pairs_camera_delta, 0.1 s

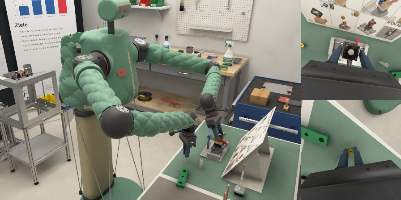R 190 286 1429, -1 91 41, -30 -40 87, 17. L 383 195 1494, 36 92 18, -50 35 -79, 54. Base. Camera 900, 1 -91 -41

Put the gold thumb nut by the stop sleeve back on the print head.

R: position x=+0 y=+0 z=+0 grip=-6 | L: position x=+0 y=+1 z=+0 rotation rx=+0.1 ry=+0.0 rz=+0.0 grip=+8 | base forward=+0 left=+0 turn_left=+0.0
